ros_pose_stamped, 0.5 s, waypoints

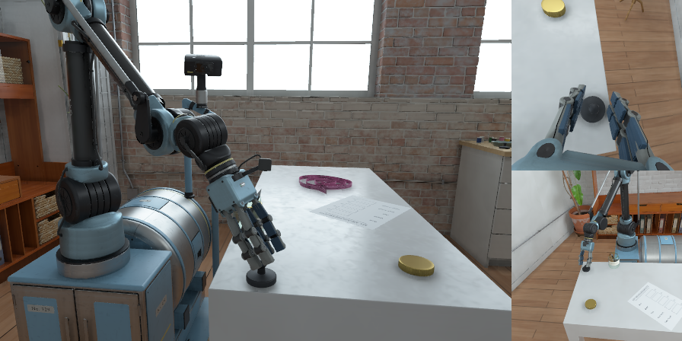R 543 537 66, 17 52 -84, 95 -30 0, 50. Camera 1150 585 346, -97 -11 -20, -11 99 1
pose: {position: {x: 0.5432, y: 0.5369, z: 0.0658}, orientation: {x: -0.774, y: -0.565, z: -0.230, w: 0.167}}
gripper: {position: 0.0501}

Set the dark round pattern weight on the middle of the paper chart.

pose: {position: {x: 0.5434, y: 0.5369, z: 0.0503}, orientation: {x: -0.774, y: -0.566, z: -0.230, w: 0.167}}
